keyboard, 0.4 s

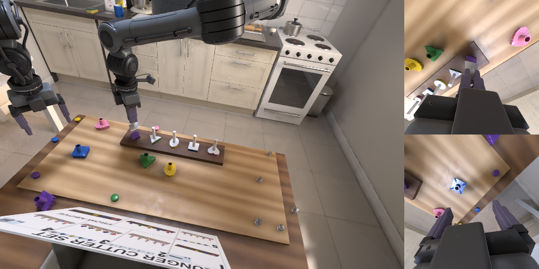R -434 447 464, 0 100 0, -76 0 -65, 94. L -205 477 561, 0 100 0, -53 0 85, 10. Base. Camera 604, 8 69 72, 99 -11 0

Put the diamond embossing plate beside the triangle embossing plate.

L> f30 s1 x10
